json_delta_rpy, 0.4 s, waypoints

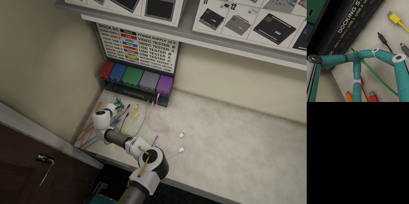R 724 69 88, 70 12 -70, -69 -12 -71, 1, tips 0 -3 197, 8 3 199, -8 3 199. Base. Camera 300 -313 1097, 44 15 -88, 34 -94 1

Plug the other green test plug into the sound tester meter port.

{"arm": {"position": {"x": -46.8, "y": -91.5, "z": 25.0}, "rotation": {"roll": 0.0, "pitch": -1.5, "yaw": -0.7}, "grip": 0.00, "thumb": {"thumb_x": 0.0, "thumb_y": 4.7, "thumb_z": -1.8}, "index": {"index_x": -17.0, "index_y": -4.0, "index_z": -6.0}, "middle": {"middle_x": 15.8, "middle_y": -5.3, "middle_z": -6.0}}, "base": {"forward": -0.1, "left": 0.0, "turn_left": 0.0}}
